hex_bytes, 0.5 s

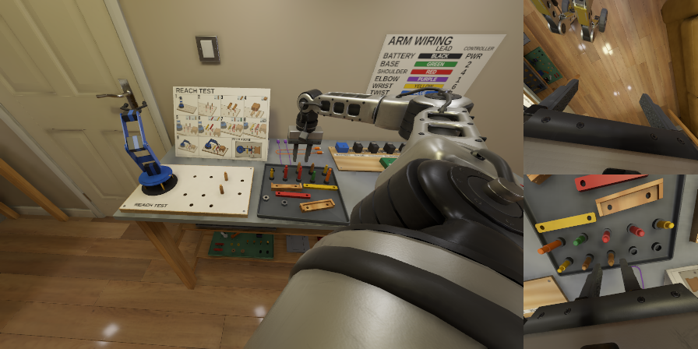R 148 377 549, 0 100 0, -100 0 5, 32. L -364 111 -199, 0 100 0, -67 0 -75, 110. Base. Head -48 40. Camera 454, 0 64 77, 100 0 0

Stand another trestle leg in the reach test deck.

7EA7EA9E5800800800B4A800800800800800800000800800800800800
